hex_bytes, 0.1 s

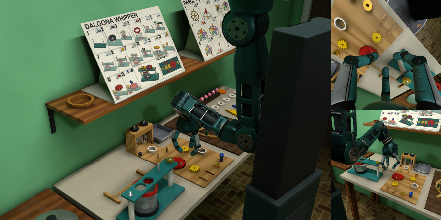R 91 759 1154, 0 100 0, -47 0 -89, 41, tips 0 -29 152, 25 14 152, -26 15 153. Base. Camera 1698, 0 45 89, 100 0 0

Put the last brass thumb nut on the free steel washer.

84E76C8607EE80F8EDB76800800800800800800800800800800800800
